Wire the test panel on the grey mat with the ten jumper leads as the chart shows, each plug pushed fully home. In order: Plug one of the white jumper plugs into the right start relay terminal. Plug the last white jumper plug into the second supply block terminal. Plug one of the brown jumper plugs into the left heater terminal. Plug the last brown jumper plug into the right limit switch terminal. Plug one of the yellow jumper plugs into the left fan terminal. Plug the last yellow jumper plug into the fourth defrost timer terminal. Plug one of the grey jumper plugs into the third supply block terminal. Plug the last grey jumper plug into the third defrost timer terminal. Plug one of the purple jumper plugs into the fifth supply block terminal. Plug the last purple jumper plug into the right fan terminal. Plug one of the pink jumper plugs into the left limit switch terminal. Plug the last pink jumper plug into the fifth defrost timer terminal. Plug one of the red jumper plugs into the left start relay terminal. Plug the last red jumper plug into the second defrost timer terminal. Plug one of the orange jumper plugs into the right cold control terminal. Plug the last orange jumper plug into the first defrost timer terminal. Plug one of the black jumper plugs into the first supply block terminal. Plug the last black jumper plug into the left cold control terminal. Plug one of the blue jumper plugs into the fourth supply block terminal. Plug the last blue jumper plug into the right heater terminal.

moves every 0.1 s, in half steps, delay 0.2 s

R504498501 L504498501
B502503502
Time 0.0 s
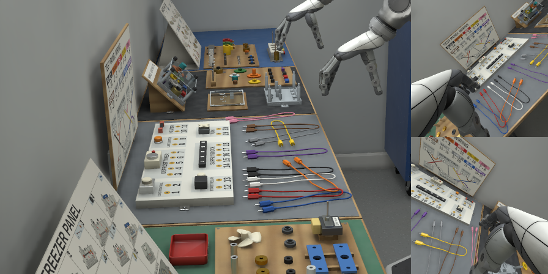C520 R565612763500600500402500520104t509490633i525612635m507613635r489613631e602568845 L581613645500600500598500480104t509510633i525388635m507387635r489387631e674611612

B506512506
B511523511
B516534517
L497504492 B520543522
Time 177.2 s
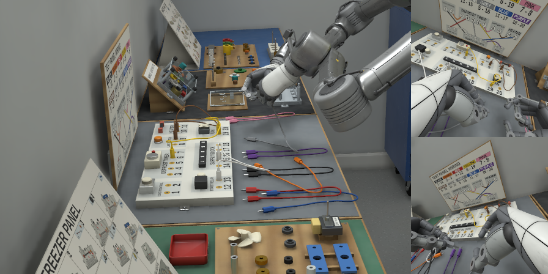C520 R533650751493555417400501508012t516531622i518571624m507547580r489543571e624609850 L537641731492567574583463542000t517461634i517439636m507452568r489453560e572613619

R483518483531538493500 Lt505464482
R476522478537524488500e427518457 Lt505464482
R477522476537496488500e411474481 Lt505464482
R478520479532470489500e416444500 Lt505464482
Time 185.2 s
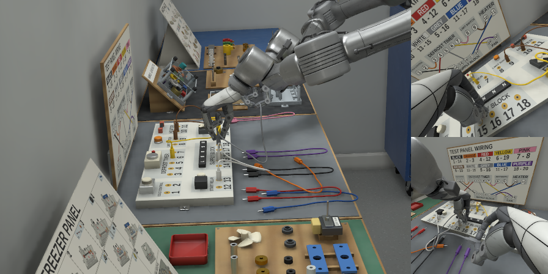C520 R528648729505579439400500492000t518541623i523561624m507548569r489546561e597605838 L500659701500600500600500499000t517461634i517439636m507452568r489453560e561587620

Lt505464482
Lt505464482
Lt505464482
L503500499t505464482
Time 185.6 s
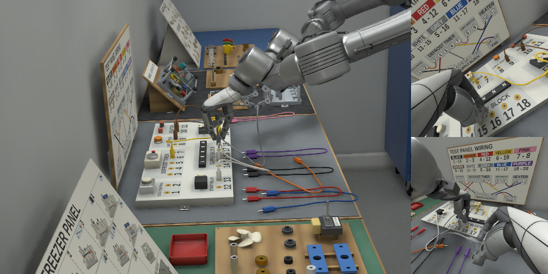C520 R528648729505579439400500492000t518540623i519561624m507549568r489547560e597605838 L500659701500600500600500499000t517461634i517439636m507452568r489453560e561587620

L503508499500500504500t505464482e500506504
L503518499502500511500t505464482e504516501
L503520497503500510500t505464482e507524498
L503516497t505464482e504516501
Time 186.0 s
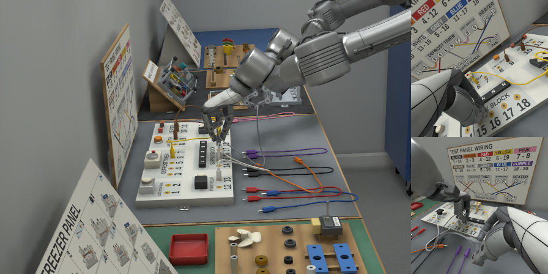C520 R528648729505579439400500492000t518540623i519561624m507549568r489546560e597605838 L499660701498600501600502499000t517461634i517439636m507452568r489453560e561588620

L501508498t505464482e500508504
L503506499t505464482
L503506499t505464482
L503508499t505464482
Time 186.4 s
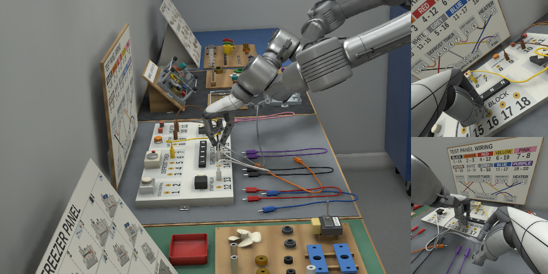C520 R528648729505579439400500491000t518540623i519561624m507549568r489546560e597605838 L499663701495600502600505499000t517461634i517439636m507452568r489453560e562591620

Lt505464482
Lt504464482
Lt504465482
Lt504465482
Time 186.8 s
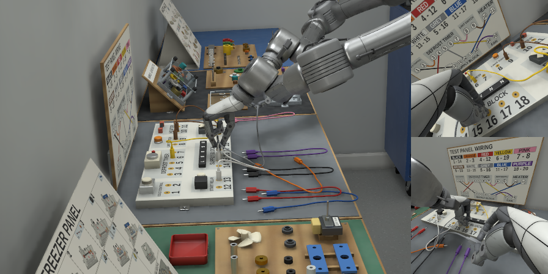C520 R528648729505579439400500492000t518540623i519561624m507549568r489546560e597605838 L500664701495600502600505499000t517461634i517439636m507452568r489453560e562592620

Lt504465483
L503506499t504465483
L503512499t504465483
L503516499t504465483
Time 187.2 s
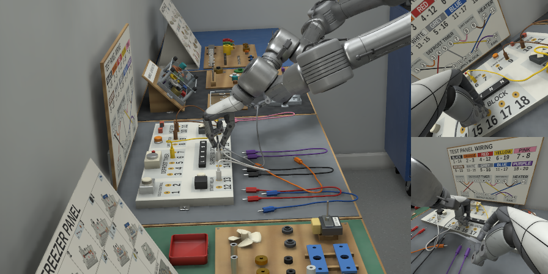C520 R528648729505579439400500492000t518540623i519561624m507549568r489546560e597605838 L499665701495600502600505499000t517461634i517439636m507452568r489453560e562592620

L501516498t504465483
L501518496t504465483
L503520497t504465483
L503520497t504465483
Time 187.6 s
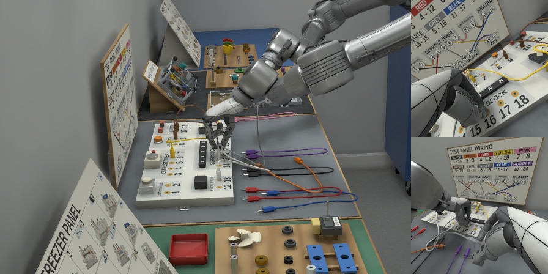C520 R529648729505579439400500491000t518540623i519561624m507549568r489546560e597605838 L499666701494600502600506499000t517460634i517439636m507452568r489453560e562593620

Lt504465483
Lt504465483
Lt504465483
Lt504465483
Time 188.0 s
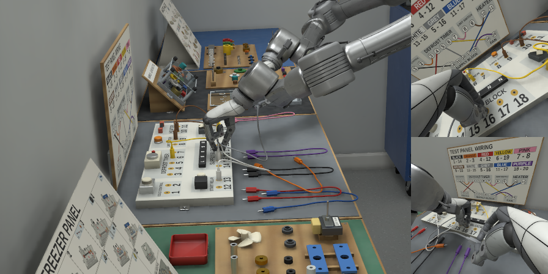C520 R528648729505579439400500491000t518540623i519561624m507549568r489546560e597605838 L500667701494600502600506499000t517461634i517439636m507452568r489453560e563594621

Lt504465483
Lt504465483
Lt504465483
Lt504465483
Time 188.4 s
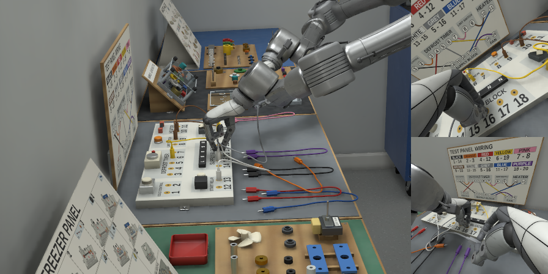C520 R528648729505579439400500491000t518540623i519561624m507549568r489546560e597605838 L500667701494600502600506499000t517461634i517439636m507452568r489453560e563594621

Ri502490495 L501510498t502478491i504524489
L501504498t501496499i501504499
R498498499t502512495i501491496 L503500499t500501500i499500500
R496496499 L503500499i498499500
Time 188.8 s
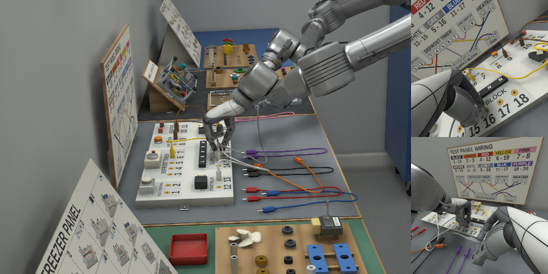C520 R528648729505579439400500491000t518540623i520561624m507549568r489546560e597605838 L499667701494600502600506499000t517461634i519439636m507452568r489453560e563594621

R496494499497500501500 L503498499
R496494499496502500500t502511495 L504494501t500500499i500499499
R496496499496502500500 L503486508t500503499i500496499
R498498499492504499500 L502478518t499507500i499491499m500502503r500502504
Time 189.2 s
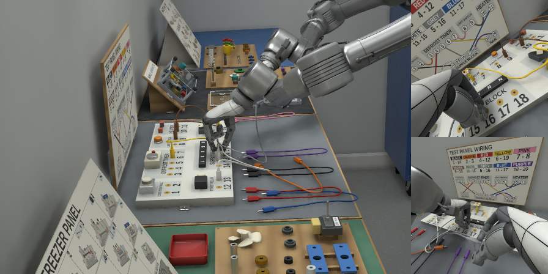C520 R527648729505578438400500492000t518540623i519561624m507549568r489546560e597605838 L499667701495600502600505499003t516463634i517437636m507452568r489453560e563594620

R497498501489504500500 L503466527i499493500m500501508r500501505e487480523
R497500501487504499500 L503452536t499502501i499497500m500499506r500501506e483468528
R497500501485506501500 L504446534501498498500m500500503r500501506
R496500500483508500500 L506452517507492494500m499500502r500501505
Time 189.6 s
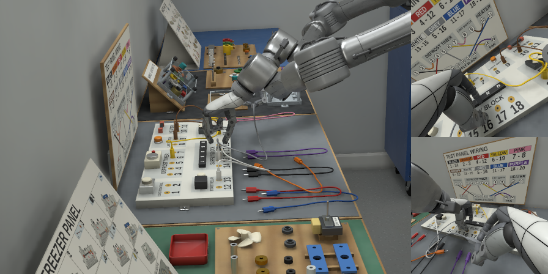C520 R526647729504574433400500494000t518540623i519561624m507549568r489546560e599607838 L500662706495600502600505499012t515470634i516429635m507453574r489454564e561591623

R496498499481508499500 L509460499515486489500i500501500m499500502r500502504
R497498497482508502500 L515462489524480483500m500499504r500501502
R497500497484506502500t502512495 L524460488529478479500m500500502
R497500497485504501500 L530458488536476479500m500500502
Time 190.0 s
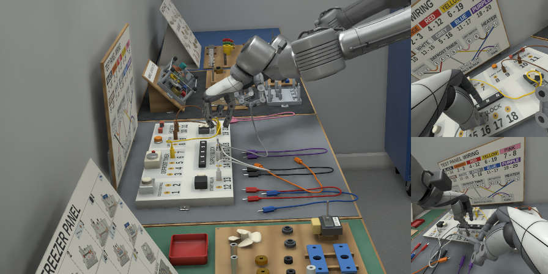C520 R524647729501565424400501500000t518540623i519561624m507549568r489546560e603613838 L501652709500600509600499507011t515469634i516429635m507453576r489456571e559586624

R498500499487506499500t502511495i502492496 L535460488538474480500m500500502
R498500499489506500500 L540462490541476482500m500500502e525510447
R501500498491504501500 L545464494544478485500
L549468495546478487500
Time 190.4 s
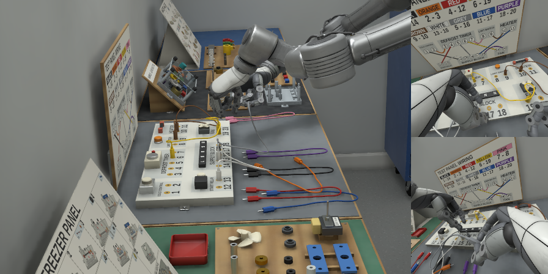C520 R523647728497556418400500504000t518540623i519561624m507549568r489546560e608619836 L508643708510592537595480523011t515469634i516430635m507453579r489457571e563587614

L551476502544480491500
L550486515543482495500
L543500523539486500500
L526512527529492503500
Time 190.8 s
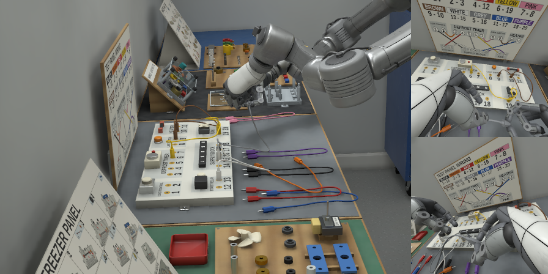C520 R523647728496554416400500505000t518541623i520561624m507549568r489546560e610622835 L518636710508574566589465528011t515469634i516430635m507453580r489457571e571594602

L513516522518494503500
L506510513
hold
hold
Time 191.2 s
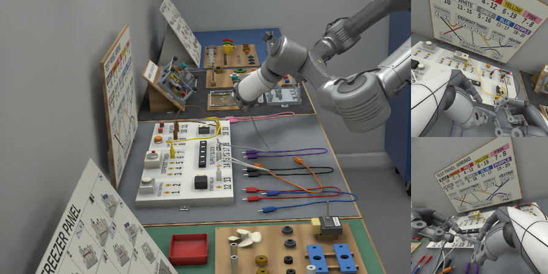C520 R523647728496554416400500505000t518541623i520561624m507549568r489546560e610622835 L523638715503561579588461527011t515469634i516430635m507453580r489457571e578607601

hold
L505504515494500500500e483490517
L506510528490500498500e474490535
L504516534492500499500
L504520529
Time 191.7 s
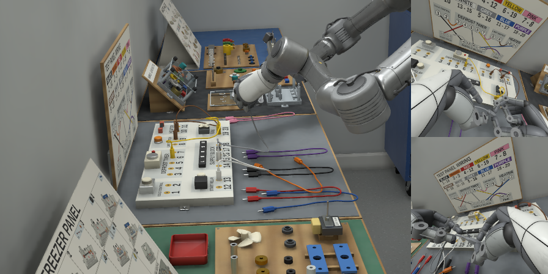C520 R523647728496554416400500505000t518541623i520561624m507549568r489546560e610622835 L523638717503562578588461528011t515469634i516430635m507453580r489457571e577608602

L505518521
L504512512
hold
L502500501
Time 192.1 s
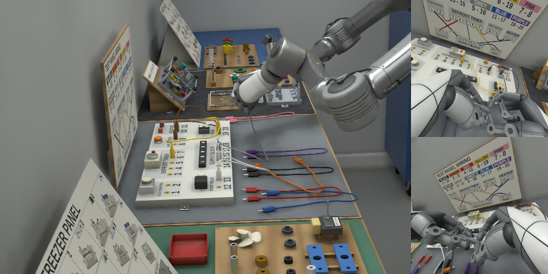C520 R523647728496554416400500505000t518541623i520561624m507549568r489546560e610622835 L523643723503565576588462529011t515469634i516430635m507453580r489457571e575610609

hold
L502498501
hold
Lm499500501
hold
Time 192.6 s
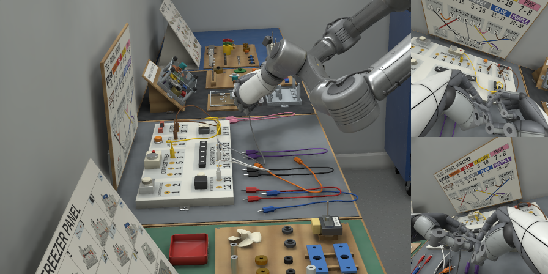C520 R523647728496554416400500505000t518541623i520561624m507549568r489546560e610622835 L523643724503565576588462529011t515469634i516430635m507453580r489457571e575610610

hold
hold
hold
hold
hold
Lm501500500
hold
hold
hold
hold
hold
Lm499500500
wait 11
Lt500498500i500501500
Lt501495500i501505500
Lt501495500
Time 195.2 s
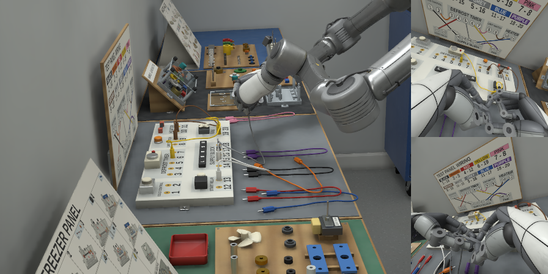C520 R523647728496554416400500505000t518541623i520561624m507549568r489546560e610622835 L523643724503565576588462529011t515469634i516430635m506453580r489457571e575610610

Lt501495500i500505500
Lt501495500i500505500
Lt501495500i500505500
Lt500499499i500502499
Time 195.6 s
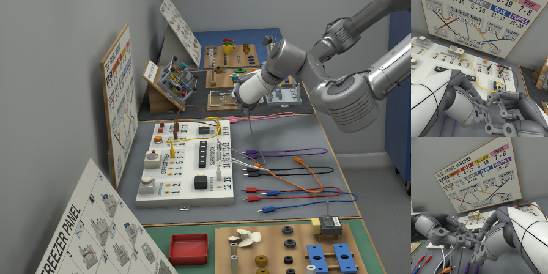C520 R523647728496554416400500505000t518541623i520561624m507549568r489546560e610622835 L523643724503565576588462529003t516463635i517436636m506453580r489457571e575610610

Lt502485495i503516495m500500498r500500499
Lt503471488i505529487m501500496r500500497
Lt505461481i508538479r500500497
Lt505462481m500500497r500500497
Lt505463481m500500497r500500497
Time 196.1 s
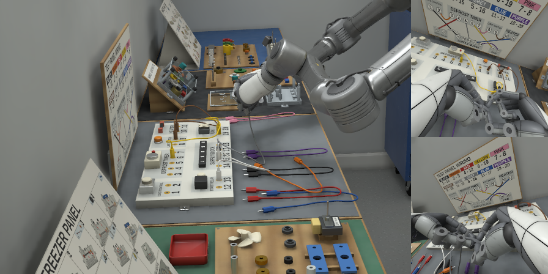C520 R523647728496554416400500505000t518540623i520561624m507549568r489546560e610622835 L523643724503565576588462529000t517461634i518438636m507453578r489456570e575610610

Lt505463481m500500497r500500497
Lt505463481m500500497r500500497
Lt505463481m500500497r500499497
Lt505463481m500500497r500499497
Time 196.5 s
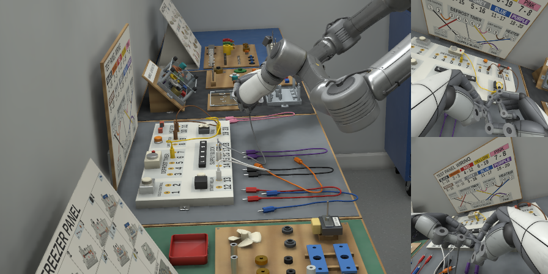C520 R523647728496554416400500505000t518541623i520561624m507549568r489546560e610622835 L523643724503565576588462529000t517460634i517438636m507453574r489456566e575610610

Lt505463481m500500497
Rt503509496i501493497 Lt505463481m500500497r500499498
Rt501503499i500497499 Lt505463481m500499497
Rt500499500i500501500 Lt505463481r500499499
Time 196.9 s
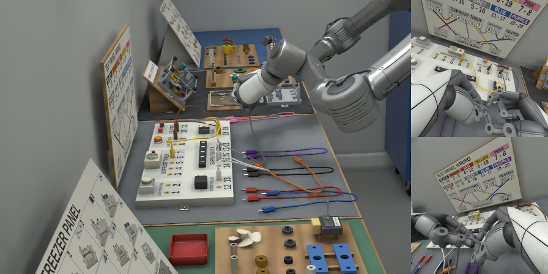C520 R523647728496554416400500505000t518541623i520561624m507549568r489546560e610622835 L523643724503565576588462529000t517460634i517438636m507452571r489455562e575610610

Lt505463481r500499499
Rt500499500i500501500 Lt505463481
Ri500501500 Lt505463481
Rt500497500i500503500 Lt505463481
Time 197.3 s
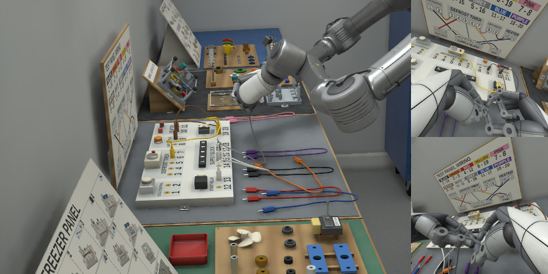C520 R523647728496554416400500505000t518539623i520562624m507549568r489546560e610622835 L523643724503565576588462529000t517460634i517438636m507451568r489454560e575610610

Rt499493500i499507500m500499503r500499503 Lt505463481
Rt498490499i498508500m500499507r500498506 Lt505463481
Rt499493500i498505500m500498508r500497507 Lt505463481
Rt500498500m500500507r500498507 Lt505463481
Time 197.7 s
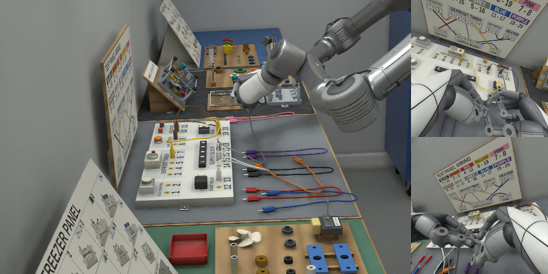C520 R523647728496554416400500505005t517536623i520566624m507548569r489546561e610622835 L523643724503565576588462529000t517460634i517438636m507451568r489454560e575610610

Rm500500505 Lt505463481
Rr500500503 Lt505463481
R502496507m500500502 L501498496t505463481
R502490518 L502494494t505463481
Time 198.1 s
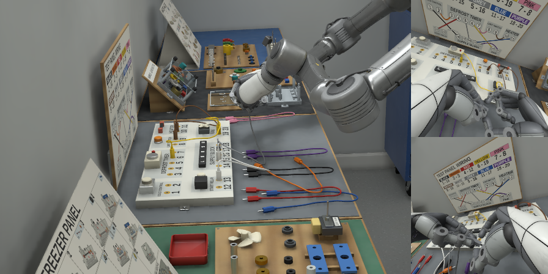C520 R523647728496554416400500505013t516530622i518571624m507547578r489543570e610622835 L523643724503565576588462529000t517460634i517438636m507451568r489454560e575610610

R503484536 L499486491496502499500t505463481
R505480549 L494480487494504500500t505463481
R504488534506504500500e502470522 L485476483489508500500t505463481
R499500502513508499500 L474476479485512499500t505463481
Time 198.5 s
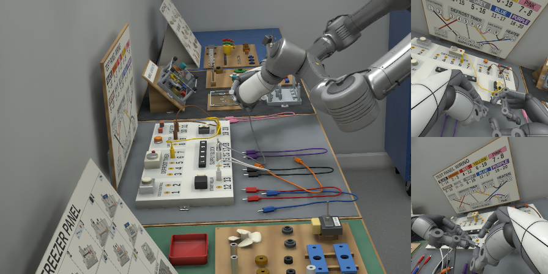C520 R523646731496554416400500505013t516530622i518571624m507547580r489543571e611619838 L523643723503565576587461529000t517460634i517438636m507451568r489454560e574609609

R492516465526504499500 L458476471481516499500t505463481
R489528438535494498500 L445480464478518500500t505463481
R490530432537478499500 L440484462476518501500t505463481e471428508
R491526441534466500500 L437488463475520503500t505463481
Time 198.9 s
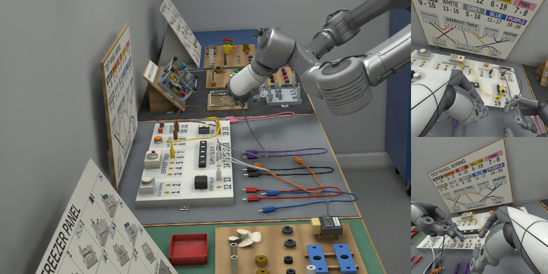C520 R522646734494562422400500508013t516530622i518571624m507547580r489543571e609616839 L517638718510573567590464526000t517460634i517438636m507451568r489454560e570598608

R492520454529458503500 L438492466474522505500t505463481
R494516461523454502500 L441496469474522507500t505463481
R493512467520452503500 L441500471475522510500t505463481
R494512470517450506500 L439504470477522510500t505463481
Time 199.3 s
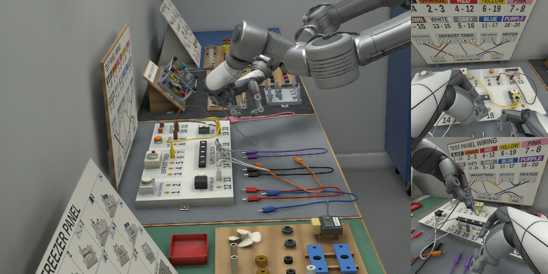C520 R520653722509580440401499485013t516530622i518571624m507547580r489543571e590606831 L503637710518584551594470517000t517460634i517438636m507451568r489454560e564585610

R494510470514450508500e422392446 L441510469476522512500t505463481
R496510473512450507500e421382431 L445512470478520513500t505463481
R496508477512454507500e428382419 L451514472480520514500t505463481
R494506483512458509500e444410418 L456516475482520514500t505463481
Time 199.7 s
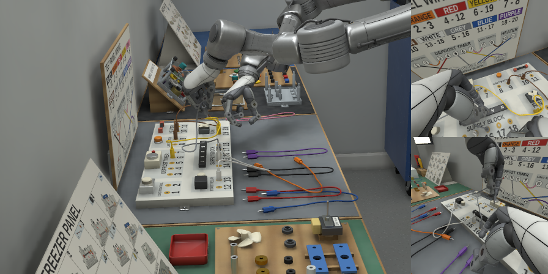C520 R520657715524587457413500450013t516530622i518571624m507547580r489543571e574587822 L490639702519593531597478505000t517460634i517438636m507451568r489454560e561579616

R494504483510458508500e466468438 L457520477483520517500t505463481
R500506477510454508500e481532454 L457524479483522517500t505463481
R506510474507448509500e488562459 L460532480483522517500t505463481
R503510480505448508500 L465534485485520516500t505463481
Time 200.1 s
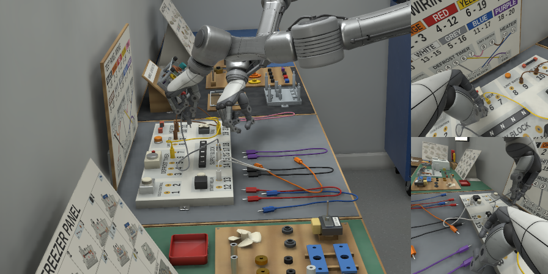C520 R518660712530591473434500425013t516530622i518571624m507547580r489543571e563570807 L478643696514598515599487492000t517460634i517438636m507451568r489454560e559578621

R503508482505448510500 L473532486490518515500t505463481
R503510482505448510500 L485530490492516514500t505463481
R503510482503450510500 L492530493494510510500t505463481
R502510484501454509500 L494532493t505463481
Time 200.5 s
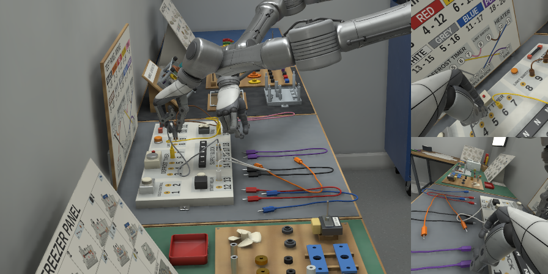C520 R518663708531594489468500405013t516530622i518571624m507547580r489543571e561581799 L470650692505600503597496478000t517460634i517438636m507451568r489454560e558581625

R502512488502462507500 L495532496t505463481
R502516490502474505500e492516450 L498526499t505463481e499514519
R500514494501488503500e495510464 L502514501t505463481
Lt505463481
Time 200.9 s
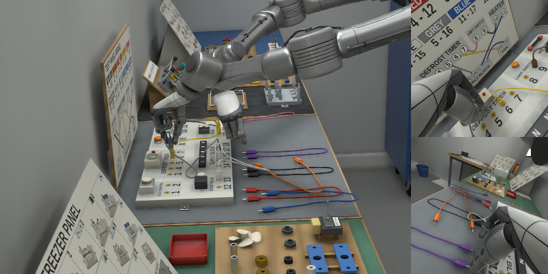C520 R518666705527596500501500400013t516530622i518571624m507547580r489543571e559588789 L467657690501600500596499473000t517460634i517438636m507451568r489454560e558586627

L504498500t505463481
R504498501 Lt505463481
Lt505463481
R508506501500498500500t501504500i501496500 L503504499t505463481
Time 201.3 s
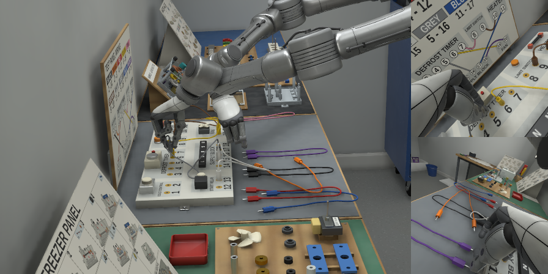C520 R518668704526597502507500400013t516530622i518571624m507547580r489543571e559589785 L467659690500600500596500473000t517460634i517438636m507451568r489454560e558586627

R517518500t500503499i500497499 L504514500503502499500t505463481
R519526501t501510497i502490496m500500498r500501498 L504518500503502497500t505463481
R515526501t500502500i500498500m499500500r500500501 L504514500503500499500t505463481
R510522502t500505499i501495499m500500499r500500499 L504510501t505463481
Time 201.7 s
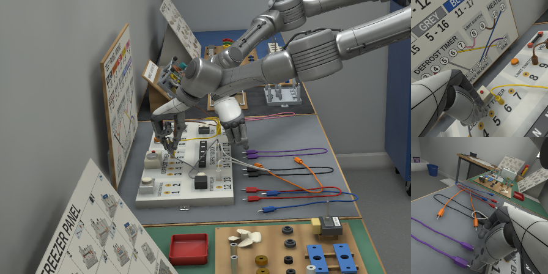C520 R519669704526597502508500400010t517532622i518569624m507547580r489543571e559590785 L467660690500600500596500473000t517460634i517438636m507451568r489454560e559587628

R508518501t499497501i499503502m500500501r500500501 L504508501t505463481
R505514498 L503506499t505463481
R504510495 L503506499t505463481
R503508493 L504504501t505463481
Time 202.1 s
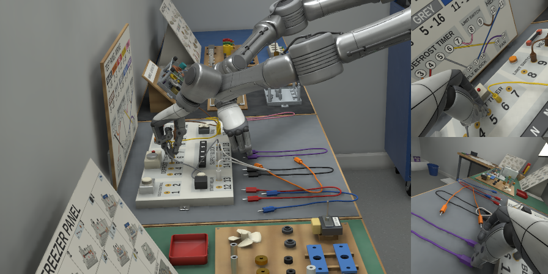C520 R521675704526597502508500400002t518537621i519564623m507547579r489544570e560593785 L467664690501600502596499473000t517460634i517438636m507451568r489454560e559589628

R501506492 Lt505463481
R502506494 Lt505463481
R503506497t500500501 L503502499t505463481
R503506499 Lt505463481
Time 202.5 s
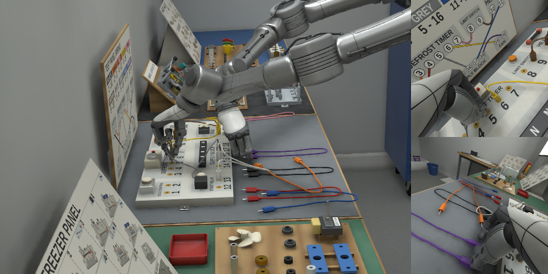C520 R521677703526597502508500400006t517534622i518567624m507547580r489544571e560595783 L467664690501600502596499473000t517460634i517438636m507451568r489454560e559590629

Lt505463481
Lt505463481
Rt500501500 Lt505463481
Lt505463481
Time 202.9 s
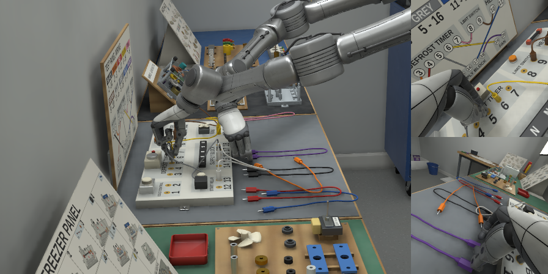C520 R521678702526597503508501400006t517534622i518567624m507547580r489544571e560595782 L467665690501600502596499473000t517460634i517438636m507451568r489454560e559590629

Lt505463481
Lt505463481
Lt505463481
Lt505463481
Lt505463481
Lt505463481
Lt505463481
Lt505463481
Lt505463481
Lt505463481
Lt505463481
Lt505463481
Lt505463481
Ri500497500 L503502499503500499500t505463481
Ri500495500 L501502496507500498500t505463481
R504502500i501495500 L502504494508500497500t505463481
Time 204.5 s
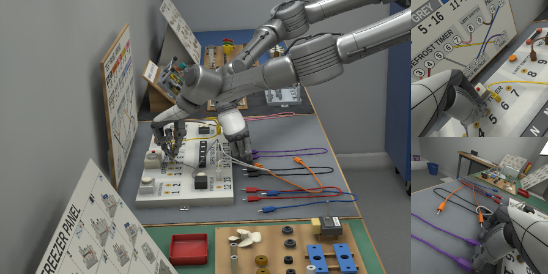C520 R521678702526597502508500400006t517534622i518567624m507547580r489544571e560595782 L467665690501600502596499473000t517460634i517438636m507451568r489454560e559590629

Ri501495500 L502510494t505463481
Ri501495500 L503514499t505463481
R504502501i500495500 L504518500t505463481
Rt500503499i500497498 L504518500t505463481
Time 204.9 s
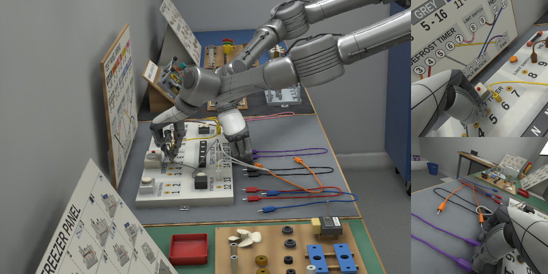C520 R521678702526597502508500400004t517534622i519562624m507547580r489544571e560595782 L467665690503600506596499473000t517460634i517438636m507451568r489454560e559590628

Rt501506498i501496497m500500499r500500499 L504518500t505463481
Rt501507498i501495497m500500498r500500498 L505520498t505463482
Rm500500497r500500497 Lt505463482
Rt500506499 Lt505464482
